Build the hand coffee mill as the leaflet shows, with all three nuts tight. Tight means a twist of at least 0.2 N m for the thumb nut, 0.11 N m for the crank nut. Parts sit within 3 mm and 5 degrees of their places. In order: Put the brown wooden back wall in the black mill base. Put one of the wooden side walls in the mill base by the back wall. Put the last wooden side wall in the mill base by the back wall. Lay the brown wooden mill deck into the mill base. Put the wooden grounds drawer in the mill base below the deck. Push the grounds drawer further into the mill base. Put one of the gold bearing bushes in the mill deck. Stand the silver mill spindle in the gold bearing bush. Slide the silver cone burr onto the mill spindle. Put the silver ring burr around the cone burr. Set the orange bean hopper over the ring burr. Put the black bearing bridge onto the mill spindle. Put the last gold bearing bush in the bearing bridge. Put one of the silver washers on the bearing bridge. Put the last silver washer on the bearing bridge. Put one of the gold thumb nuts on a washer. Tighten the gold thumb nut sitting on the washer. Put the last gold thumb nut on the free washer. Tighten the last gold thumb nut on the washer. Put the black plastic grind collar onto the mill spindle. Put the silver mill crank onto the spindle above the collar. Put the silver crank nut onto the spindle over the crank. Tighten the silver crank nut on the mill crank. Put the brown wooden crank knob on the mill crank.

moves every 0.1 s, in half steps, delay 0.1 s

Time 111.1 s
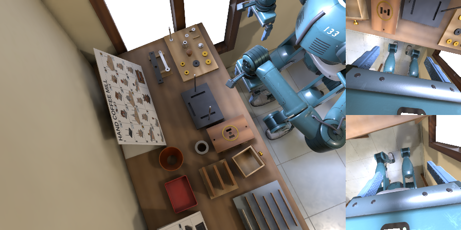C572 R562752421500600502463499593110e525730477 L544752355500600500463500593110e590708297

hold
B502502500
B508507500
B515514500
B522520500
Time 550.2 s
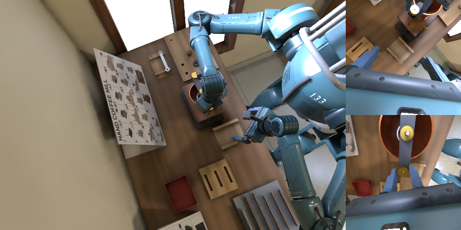C572 R513766342501600501577499564026e505732413 L539755321459587527555500584110e578712232

R500500500498500501497
hold
R500500500500500500497
hold
R500500500500500500497
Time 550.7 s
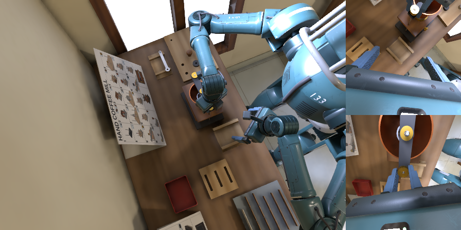C572 R513766342501600500577499564025e505732413 L539755321459587527555500584110e578712232

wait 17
R500500500500506500500
R500500500500536500500
R500500500500564500500
R500500500500576500497
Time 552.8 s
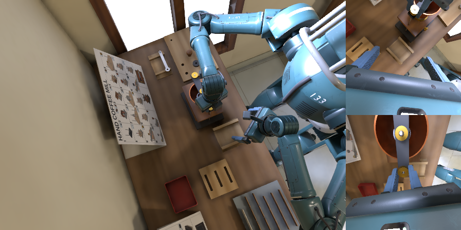C572 R513766342501600500587499549025e505732413 L539755321459587527555500584110e578712232

R500500500500580500500
R500500500500582500500
R500500500500576500507
R500500500500556500500
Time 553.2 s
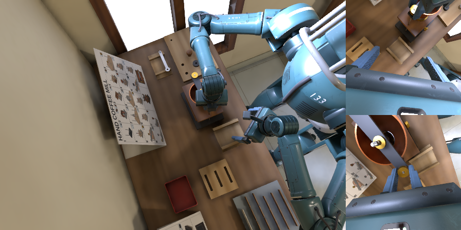C572 R513766341501600500600499493027e505733413 L539755321459587527555500584110e578712232

R500500500500538500500
R500500500498528501500
R500500500498526501500
R500500500500526500507
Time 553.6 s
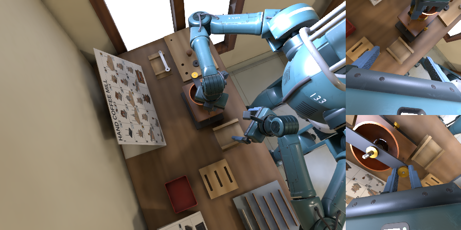C572 R513766341501600499594499465026e505733413 L539755321459587527555500584110e578712232

R500500500500526500507
R500500500500526500507
R500500500500526500500
R500500500500532500500
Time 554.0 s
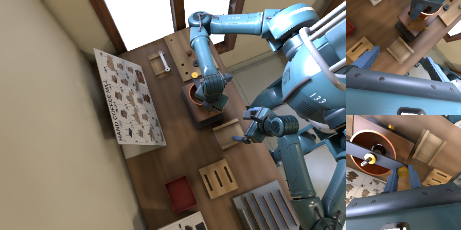C572 R513766341501600499585499448026e505733413 L539755321459587527555500584110e578712232

R500500500500552500500
R500500500500572500500
R500500500500578500507
R500500500500580500500
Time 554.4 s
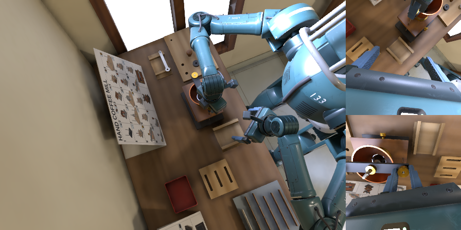C572 R513766341500600498556499417027e505733413 L539755321459587527555500584110e578712232

R500500500502580499507
R500500500500580500507
R500500500501580502500
R500500500500580500507
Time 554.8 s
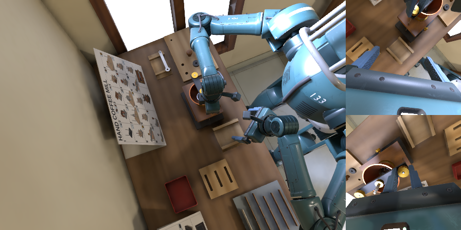C572 R512766341499600499500499400027e505734413 L539755321459587527555500584110e578712232

R500502500500574500500
R500502500500556500500
R500500500502536499507
R500500500500528500507
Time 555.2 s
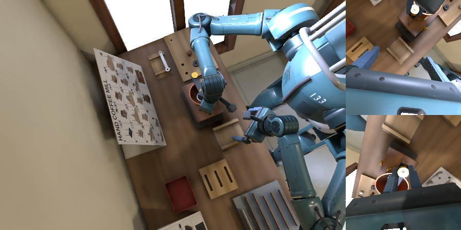C572 R512766341499600499454499411025e505734413 L539755321459587527555500584110e578712232

R500500500500528500500
R500500500500528500500
R500500500500526500500
R500500500500526500500
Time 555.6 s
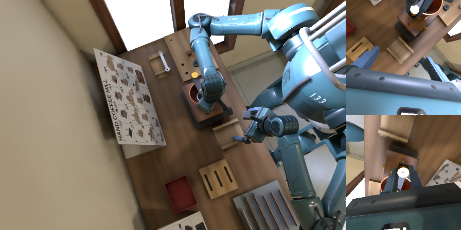C572 R512766341499600500437499422026e505735412 L539755321459587527555500584110e579712232

R500500500500528500500
R500500500500526500500
R500500500500514500507
hold
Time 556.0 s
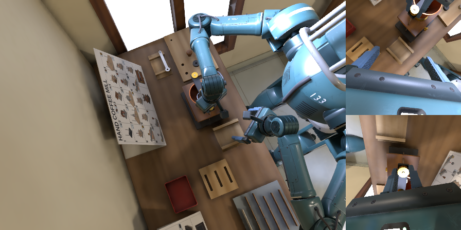C572 R512766341499600500424499435026e505735412 L539755321459587527555500584110e578712232

hold
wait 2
R500500500500500500515
hold
hold
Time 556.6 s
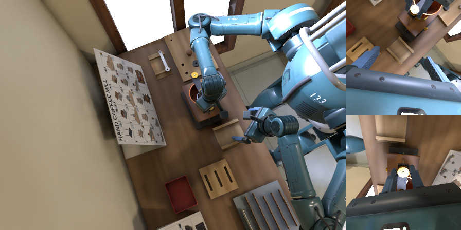C572 R512766341499600500424499435035e505735412 L539755321459587527555500584110e578712232

hold
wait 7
R500500500500494500500
R500500500500472500500
R500500500500450500500
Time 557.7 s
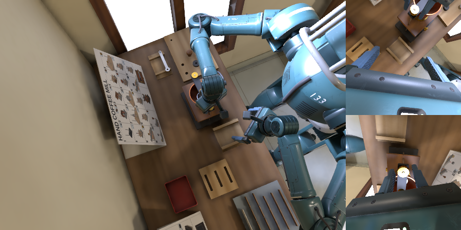C572 R512766341499600500425499434041e505735412 L539755321459587527555500584110e578712232

R500500500500440500500
R500500500500438500500
R500500500500438500500
R500500500500440500500
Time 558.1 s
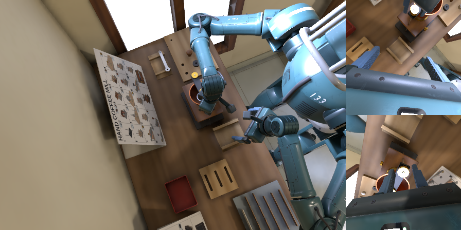C572 R512766341499600499459499409041e505734412 L539755321459587527555500584110e578712232

R500500500500440500500
R500500500500438500500
R500500500500438500500
R500500500500440500500
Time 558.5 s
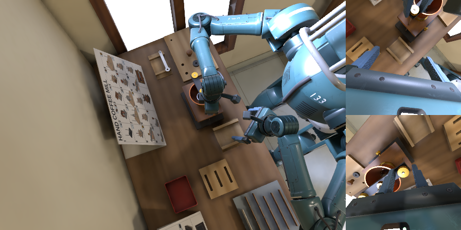C572 R512766341499600499504499400041e505734413 L539755321459587527555500584110e578712232

R498500501500440500500
R498500501500438500500
R500500500500438500500
R500500500500440500500
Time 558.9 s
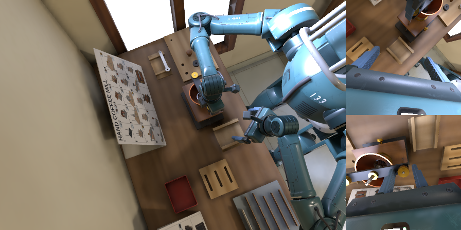C572 R512766341500600499548499412041e505734413 L539755321459587527555500584110e578712232

R500500500500440500500
R500500500500440500500
R502500499500438500500
R503500501500438500500
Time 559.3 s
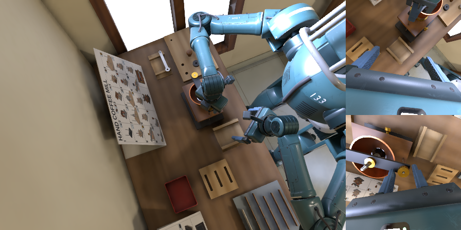C572 R513766341501600499582499443041e505733413 L539755321459587527555500584110e578712232

R500500500500438500500
R498500501500440500500
R500500500500440500500
R500500500500438500500
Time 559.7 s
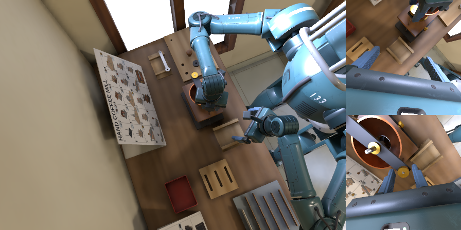C572 R513766341501600499599499486041e505733413 L539755321459587527555500584110e579712232

R500500500500438500500
R499500498500440500500
R499500498500438500500
R500500500500438500500
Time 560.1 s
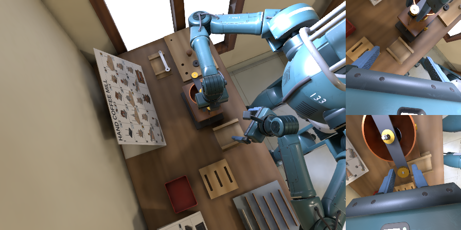C572 R513766341501600500595499532041e505733413 L539755321459587527555500584110e578712232

R500500500500446500500
R500500500500468500500
hold
hold
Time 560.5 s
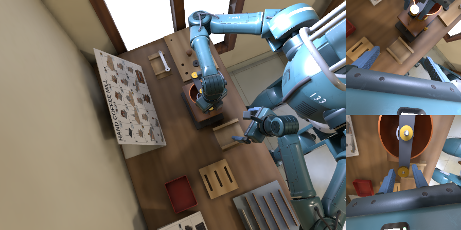C572 R513766342501600500577499564041e505732413 L539755321459587527555500584110e578712232

R500500500500500500500
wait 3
R500500500500500500497
hold
R500500500500500500497
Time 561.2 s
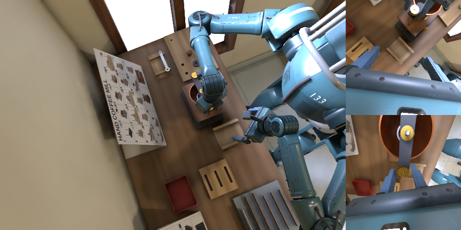C572 R513766342501600500576499565038e505732413 L539755321459587527555500584110e578712232

hold
R500500500500500500497
hold
R500500500500500500497
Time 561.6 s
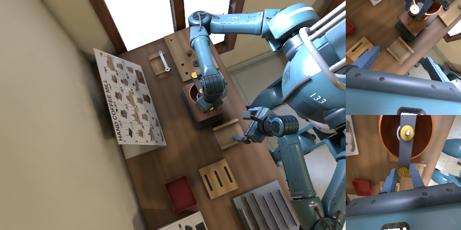C572 R513766342501600500576499565032e505732413 L539755321459587527555500584110e578712232

hold
R500500500500500500497
hold
R500500500500500500497
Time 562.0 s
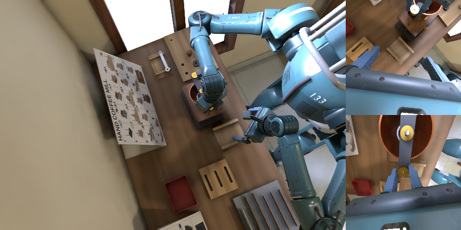C572 R513766342501600500576499565026e505732413 L539755321459587527555500584110e578712232

hold
R500500500500500500497
hold
hold
R500500500500500500497
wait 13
R500500500500508500500
R500500500500534500500
R500500500500562500500
R499500498500574500500
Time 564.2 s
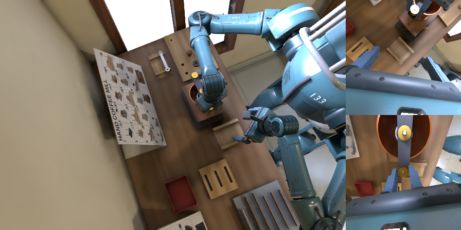C572 R513766341501600500583499556027e505733413 L539755321459587527555500584110e579712232

R499500498500576500497
R499500498498576501497
R500500500498572501500
R498500501500554500507
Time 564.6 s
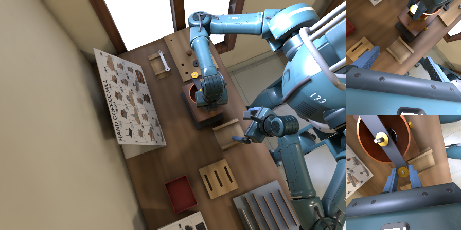C572 R513766341501600500600499504027e505733413 L539755321459587527555500584110e579712232

R500500500500534500500
R500500500500526500500
R500500500500526500500
R500500500500526500507
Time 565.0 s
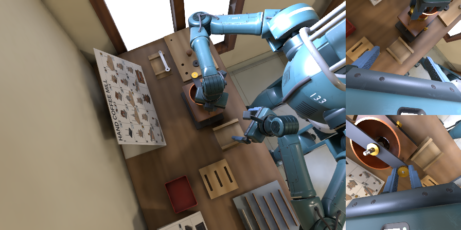C572 R513766341501600499596499472026e505733413 L539755321459587527555500584110e578712232

R500500500500524500500
R500500500500524500507
R500500500500524500507
R500500500500530500500
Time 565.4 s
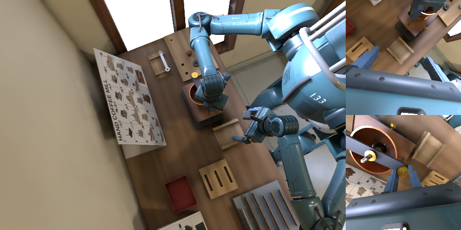C572 R513766341501600499589499455025e505733413 L539755321459587527555500584110e578712232

R500500500500550500500
R500500500500568500500
R500500500500572500507
R500500500500554500500
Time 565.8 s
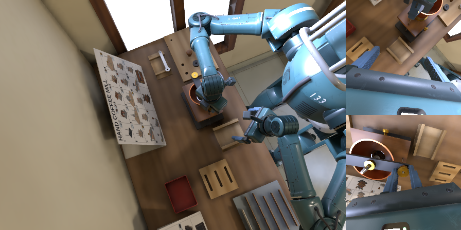C572 R512766341500600499568499427027e505734413 L539755321459587527555500584110e578712232

R500500500500534500500
R500500500500526500500
R500500500500526500507
R500500500500524500507
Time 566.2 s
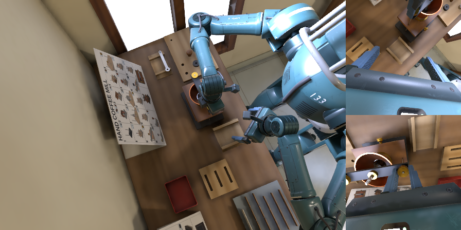C572 R512766341500600499542499409026e505734413 L539755321459587527555500584110e578712232

R500500500500524500507
R500500500500524500507
R500500500500526500500
R500500500500532500500
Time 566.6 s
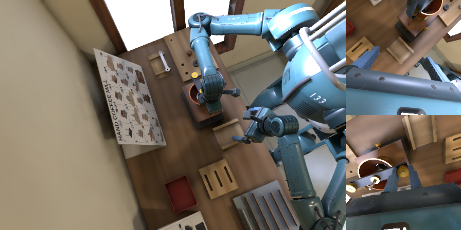C572 R512766341500600499524499403025e505734413 L539755321459587527555500584110e579712232

R500500500500550500500
R500500500500568500500
R500500500500568500507
R500500500500542500500
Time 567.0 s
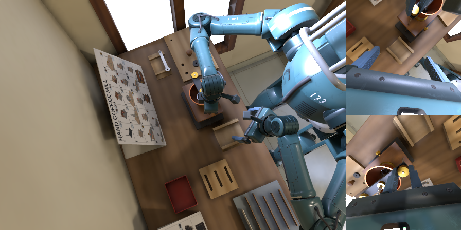C572 R512766341499600499489499401027e505735413 L539755321459587527555500584110e578712232

hold
R500500500500502500507
hold
R500500500500500500507
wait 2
R500500500500500500515
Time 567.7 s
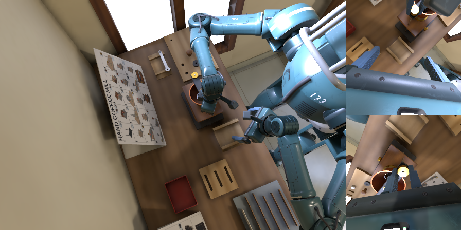C572 R512766341499600499471499404026e505735413 L539755321459587527555500584110e578712232

hold
hold
hold
hold
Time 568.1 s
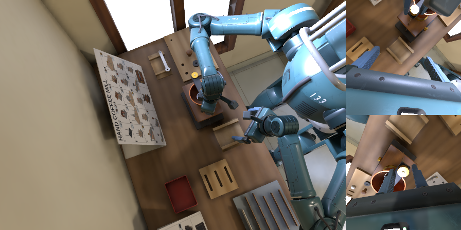C572 R512766341499600499471499404041e505735413 L539755321459587527555500584110e579712232

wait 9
R502500499
Re498490501
hold
R501500502e499486505
Re500488504
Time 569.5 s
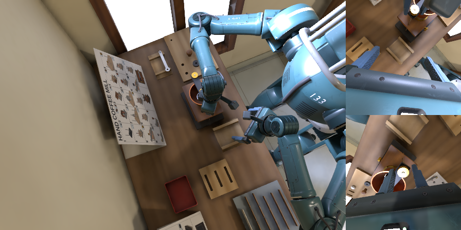C572 R512766341499600499471499404041e505733413 L539755321459587527555500584110e579712232

hold
hold
R500502500500500500492
hold
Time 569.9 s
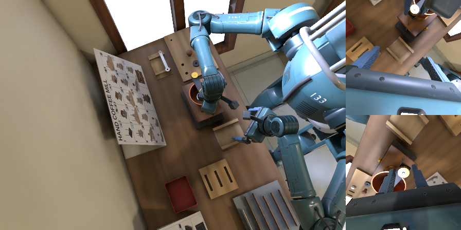C572 R512766341499600499471499404039e505732413 L539756321459587527555500584110e578711232

R500500500500500500492
hold
R498500501500500500492
hold
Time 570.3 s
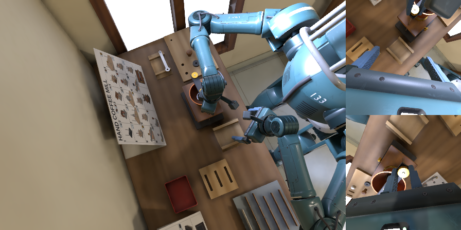C572 R512767341499600499471499404026e505732413 L539756321459587527555500584110e578711232

R498500501500500500492
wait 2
R498500501500504500500
R498500501500508500500e499486503
R498500501500508500500e499480505
R498500501500508500500e499482505
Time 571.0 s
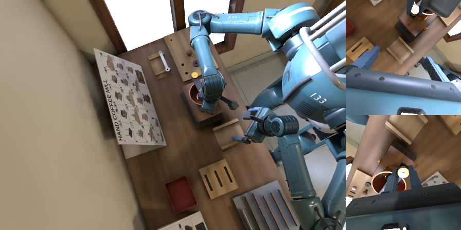C572 R512766341499600499468499405025e505731414 L539755321459587527555500584110e578711232

R498500501500510500500e499484503
R500500500500510500500e499484503
R500500500500508500500e499482503
R500498500500508500500e499484503
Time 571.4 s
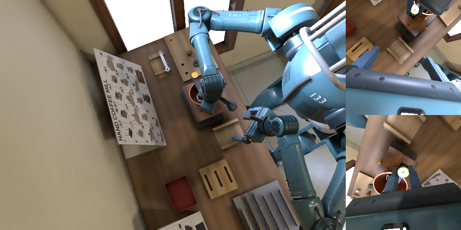C572 R512767341499600499461499408025e504727415 L539755321459587527555500584110e578711232

R500498500500510500500
R500498500500508500500
R500498500500510500500
R500500500500510500500
